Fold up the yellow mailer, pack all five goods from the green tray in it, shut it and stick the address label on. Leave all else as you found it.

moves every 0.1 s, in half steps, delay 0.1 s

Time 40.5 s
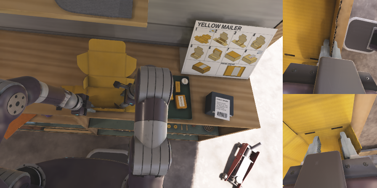C568 R488705321460592503492500400050e510589290 L454708310538592504493507400007e426591282

R478498483
R499498494503498501492
R541494510516482500500
R582490523533466496485
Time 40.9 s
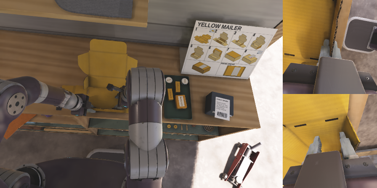C568 R484705319460591504493501400042e508588289 L454708310538592504493507401007e426591282

R590490521546454495500
R576492513553448496485 L501498497496500500500
R567494511555444495500
R563494511556444492488e557516477 L499500498496500500500
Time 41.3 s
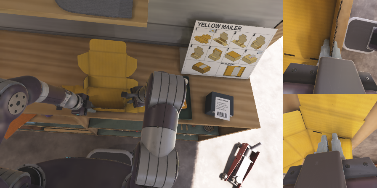C568 R501703323458589520525532409012e521588285 L455708310538593503493506400007e426590283

R560494518557442494500e558522484 L499500498494500501500
R555494530557442494500e557530494 L499500498494500501500
R545498552557444494500 L499500498496500500500
R536500574556446492500 L499498498496500500500
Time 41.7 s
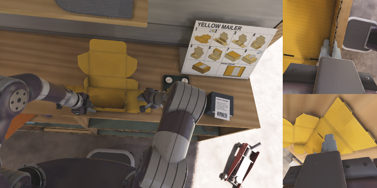C568 R515702327450579536559561448000e533593281 L454708310538593500493502400007e426591285

R519508589550452493500
R501512595541460494500
R474512584529472494500
R450510561520484498500
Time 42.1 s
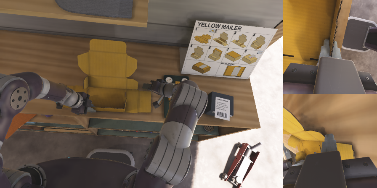C568 R520705348438566543574568501000e538610289 L455708310537593498493501400007e426590285

R433506524511492503500 L498500497
R428500490503498505500
R445498459499498505500
R453504435
